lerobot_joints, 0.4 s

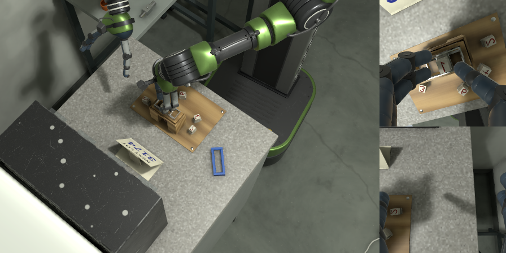R joints 27 -6 104 49 -84 51, 532 -324 171, 63 -8 -78, -5 -100 6, 126, tips 0 -75 146, 12 74 147, -12 74 147. L joints -32 25 65 34 -82 82, 544 -125 122, 22 0 -97, -55 -83 -12, 26, tips 0 22 145, 12 -21 147, -12 -21 147. Torso joints 843. Camera 1011 249 1324, -34 -21 -92, -52 86 0
{"right_j1.pos": 26.9, "right_j2.pos": -6.0, "right_j3.pos": 104.1, "right_j4.pos": 49.0, "right_j5.pos": -84.0, "right_j6.pos": 51.4, "right_grip.pos": 100, "right_thumb_x.pos": 0.0, "right_thumb_y.pos": -74.9, "right_thumb_z.pos": 145.6, "right_index_x.pos": 11.5, "right_index_y.pos": 73.6, "right_index_z.pos": 146.7, "right_middle_x.pos": -11.5, "right_middle_y.pos": 73.6, "right_middle_z.pos": 146.7, "left_j1.pos": -32.4, "left_j2.pos": 24.7, "left_j3.pos": 64.9, "left_j4.pos": 33.7, "left_j5.pos": -81.9, "left_j6.pos": 81.6, "left_grip.pos": 21, "left_thumb_x.pos": 0.0, "left_thumb_y.pos": 22.2, "left_thumb_z.pos": 145.4, "left_index_x.pos": 11.5, "left_index_y.pos": -20.9, "left_index_z.pos": 146.9, "left_middle_x.pos": -11.5, "left_middle_y.pos": -20.7, "left_middle_z.pos": 146.6, "t1.pos": 843.1}

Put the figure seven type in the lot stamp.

{"right_j1.pos": 26.9, "right_j2.pos": -6.0, "right_j3.pos": 104.1, "right_j4.pos": 49.0, "right_j5.pos": -84.0, "right_j6.pos": 51.5, "right_grip.pos": 100, "right_thumb_x.pos": 0.0, "right_thumb_y.pos": -74.8, "right_thumb_z.pos": 145.6, "right_index_x.pos": 11.5, "right_index_y.pos": 73.6, "right_index_z.pos": 146.8, "right_middle_x.pos": -11.5, "right_middle_y.pos": 73.6, "right_middle_z.pos": 146.8, "left_j1.pos": -27.0, "left_j2.pos": 22.1, "left_j3.pos": 70.7, "left_j4.pos": 35.2, "left_j5.pos": -96.0, "left_j6.pos": 64.5, "left_grip.pos": 20, "left_thumb_x.pos": 0.0, "left_thumb_y.pos": 22.1, "left_thumb_z.pos": 145.5, "left_index_x.pos": 11.5, "left_index_y.pos": -20.8, "left_index_z.pos": 147.0, "left_middle_x.pos": -11.5, "left_middle_y.pos": -21.5, "left_middle_z.pos": 146.5, "t1.pos": 843.1}
